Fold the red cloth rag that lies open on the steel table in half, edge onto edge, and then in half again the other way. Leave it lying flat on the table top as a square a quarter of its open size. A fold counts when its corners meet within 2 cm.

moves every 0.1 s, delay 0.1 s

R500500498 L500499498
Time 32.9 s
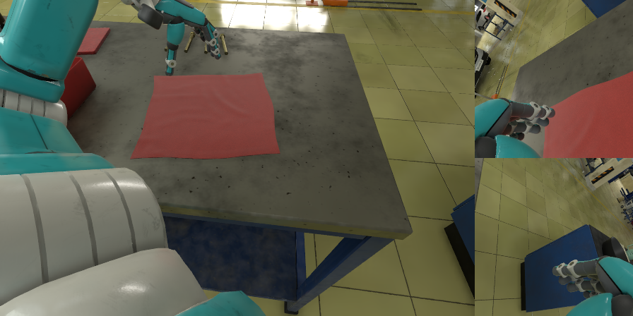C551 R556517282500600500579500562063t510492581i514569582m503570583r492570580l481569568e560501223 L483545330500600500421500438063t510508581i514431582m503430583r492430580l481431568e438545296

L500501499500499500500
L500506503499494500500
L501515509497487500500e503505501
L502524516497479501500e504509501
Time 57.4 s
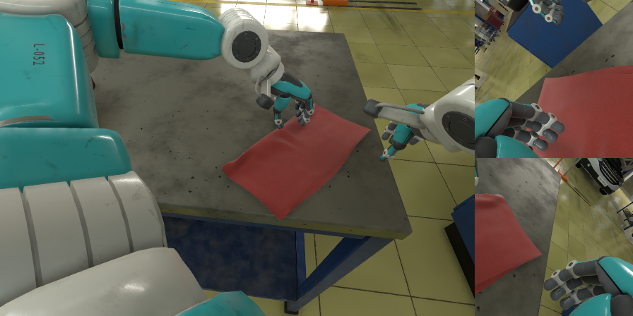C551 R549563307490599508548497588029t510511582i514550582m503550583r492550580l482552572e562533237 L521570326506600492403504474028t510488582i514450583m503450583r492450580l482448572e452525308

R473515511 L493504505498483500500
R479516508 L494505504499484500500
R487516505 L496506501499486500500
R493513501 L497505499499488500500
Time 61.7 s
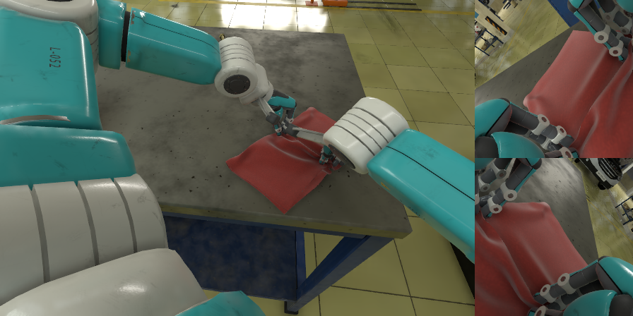C551 R536579314490599509552497585000t511524583i515533583m501534582r492529581l483530573e551541246 L519579331510599490416503446000t511475583i514466583m502464583r492471581l482470572e453525309

R499502499t503529485 L499502498
R499501499 L499501498
R499498499 L499498498t503473485
R499494498m502493497 L499493497
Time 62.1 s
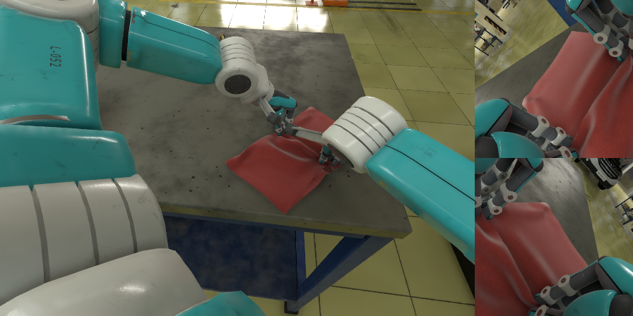C551 R536579314490599509552498585000t511524583i515533583m501533582r492529581l483530573e551541246 L519579331509599490416503446000t511475583i514466583m501464582r492471581l482470572e454525309

R499485498 L499485498m502507497
R500478497 L499478497
R500483497i497483491 L499483496
hold
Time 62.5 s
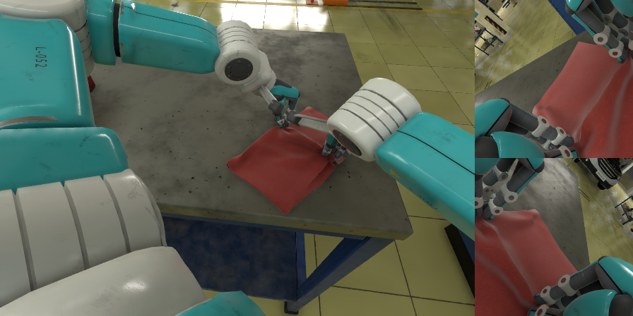C551 R535573314490599509552498585000t511524583i515533583m501533583r492528581l483530573e552538245 L519573330509599490416503446000t511474583i514465583m503465583r492471581l482470572e452525307

hold
hold
R502495500503500497500 L502494500503500497500
R506489501506501494500 L505489502506501494500
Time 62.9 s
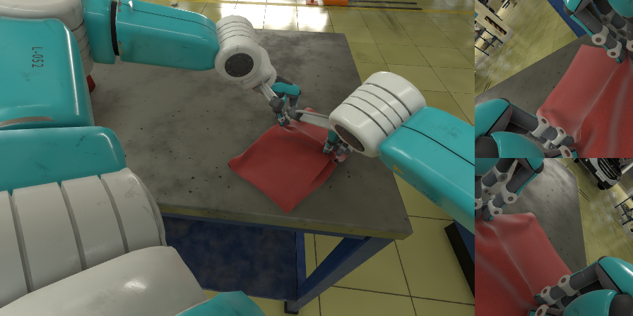C551 R536572314491599509552497585000t511524583i514533583m501533583r492528581l483530573e552537245 L519572330510599491416503446000t511474583i514465583m503465583r492471581l482470572e451525307

R511484504510501491500 L510484504510501490500
R515482506512501488500 L514481507512501488500
R518481508513501486500 L517480509513501487500
R518481509513501486500 L518480509513501486500
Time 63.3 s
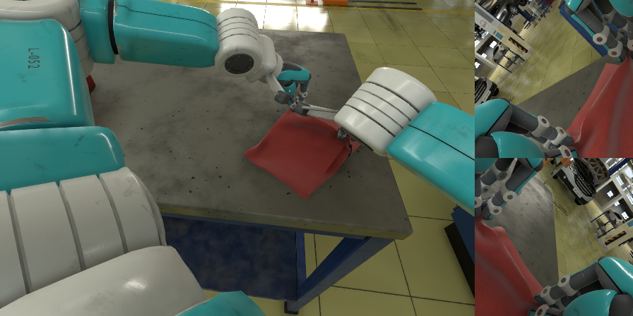C551 R541566317505597523552478583000t511524583i514533583m501533583r492528581l483530573e553534245 L525566334524597505417523449000t511474583i514465583m503465583r492471581l482470572e451525307

R517480509514501486500 L518481509513501486500
R517480508514501486500 L517480509514501486500
R517479507514501486500t503529485 L517479508514501486500
R516478507514501486500 L516478508514501486500
